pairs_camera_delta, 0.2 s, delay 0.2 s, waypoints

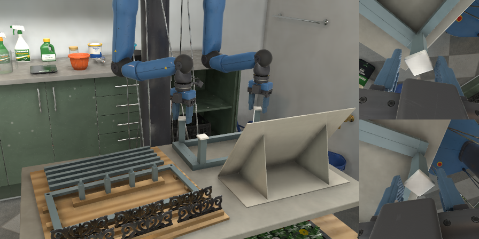R 11 -5 1407, -2 93 36, -78 -24 58, 55. L 346 -49 1535, -2 93 36, -78 -24 57, 55. Base. Camera 1492, 2 -93 -37

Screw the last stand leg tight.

R: position x=-1 y=+0 z=+0 rotation rx=+0.9 ry=-48.6 rz=-19.3 | L: position x=+0 y=-1 z=-1 rotation rx=+1.0 ry=-48.6 rz=-19.3 | base forward=+0 left=+0 turn_left=+0.0
